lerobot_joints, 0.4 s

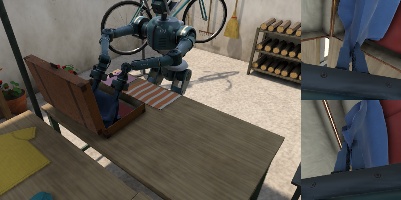R joints 94 10 -106 58 -108 58 -31, 692 -66 182, 56 -1 -83, -83 2 -56, 6. L joints 89 21 -96 64 66 -61 -40, 692 129 179, 55 -1 -83, -83 2 -55, 7. Torso joints 375. Base. Camera 1494 1093 1013, -63 -54 -56, -64 77 -2
{"right_j1.pos": 93.9, "right_j2.pos": 10.3, "right_j3.pos": -105.6, "right_j4.pos": 58.4, "right_j5.pos": -107.6, "right_j6.pos": 58.3, "right_j7.pos": -31.4, "right_grip.pos": 6, "left_j1.pos": 89.0, "left_j2.pos": 21.0, "left_j3.pos": -95.8, "left_j4.pos": 64.5, "left_j5.pos": 66.1, "left_j6.pos": -60.6, "left_j7.pos": -39.5, "left_grip.pos": 6, "t1.pos": 375.3, "forward.pos": 0.0, "left.pos": 0.0, "turn_left.pos": 0.0}

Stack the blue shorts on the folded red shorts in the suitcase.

{"right_j1.pos": 93.8, "right_j2.pos": 13.1, "right_j3.pos": -107.3, "right_j4.pos": 66.1, "right_j5.pos": -109.5, "right_j6.pos": 58.8, "right_j7.pos": -25.8, "right_grip.pos": 4, "left_j1.pos": 87.8, "left_j2.pos": 24.0, "left_j3.pos": -96.6, "left_j4.pos": 71.7, "left_j5.pos": 63.8, "left_j6.pos": -61.9, "left_j7.pos": -34.6, "left_grip.pos": 6, "t1.pos": 374.4, "forward.pos": -0.3, "left.pos": 0.0, "turn_left.pos": 0.0}
